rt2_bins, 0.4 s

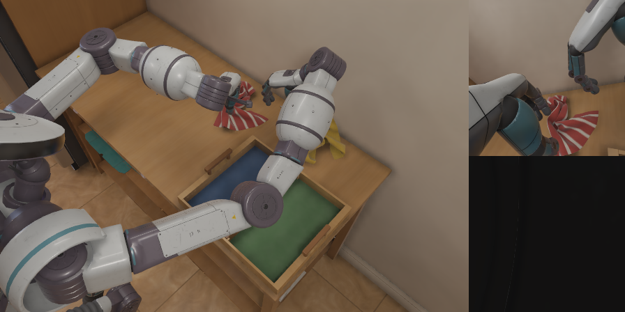R 899 -155 175, -1 5 -100, -16 98 5, 46, tips 21 25 153, 30 91 155, 6 91 155. L 792 -40 185, 17 12 -98, -80 -56 -21, 46, tips 21 -25 153, 30 -91 155, 6 -91 155. Base. Camera 161 -686 1114, 41 42 -81, 70 -71 -1

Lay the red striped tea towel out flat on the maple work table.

0 128 128 128 128 128 128 157 128 128 128 128 128 128 128 128 128 128 128 128 128 128 128 156 128 128 128 128 128 128 128 128 128 137 168 128
